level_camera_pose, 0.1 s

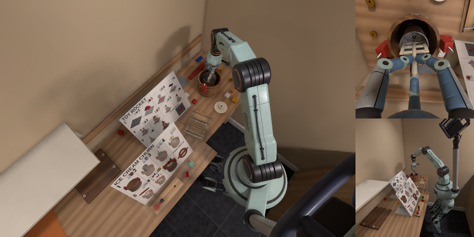R 174 871 673, -2 100 -1, -90 -2 -43, 5, tips 0 -11 146, 8 5 147, -10 5 146. Base. Camera 1861, -4 93 37, 100 4 0
R543718418498600499410498457005t500500500i500500500m500500500 B500500500

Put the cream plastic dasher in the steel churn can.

R544724418498600500410498457000t500508496i490495495m509494495
